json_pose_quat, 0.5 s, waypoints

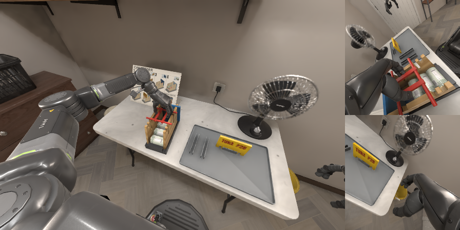R 330 -387 234, 0 0 -100, 100 -7 0, 68, tips 15 5 125, 24 88 125, 7 88 126, -10 40 66, -22 39 60. L 492 238 193, -1 1 -100, 0 100 1, 51, tips 17 -8 125, 22 -74 125, 4 -74 125, -10 -40 66, -21 -39 59. Base. Head 20 43. Camera 88 28 646, 65 25 -71, 34 -94 -1
{"right": {"position": [0.330, -0.387, 0.234], "rotation": [0.001, 0.731, 0.682, -0.002], "gripper": 0.068, "thumb": [0.015, 0.005, 0.125], "index": [0.024, 0.088, 0.125], "middle": [0.007, 0.088, 0.126], "ring": [-0.010, 0.040, 0.066], "little": [-0.022, 0.039, 0.060]}, "left": {"position": [0.492, 0.238, 0.193], "rotation": [0.006, -0.001, -1.000, -0.004], "gripper": 0.051, "thumb": [0.017, -0.008, 0.125], "index": [0.022, -0.074, 0.125], "middle": [0.004, -0.074, 0.125], "ring": [-0.010, -0.040, 0.066], "little": [-0.021, -0.039, 0.059]}, "base": [0.000, 0.000, 0.000], "head": [0.349, 0.758]}

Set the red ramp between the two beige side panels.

{"right": {"position": [0.329, -0.387, 0.234], "little": [-0.021, 0.039, 0.060]}, "left": {"position": [0.492, 0.238, 0.190], "gripper": 0.038, "thumb": [0.017, -0.011, 0.125], "index": [0.022, -0.075, 0.125], "middle": [0.004, -0.075, 0.125]}}
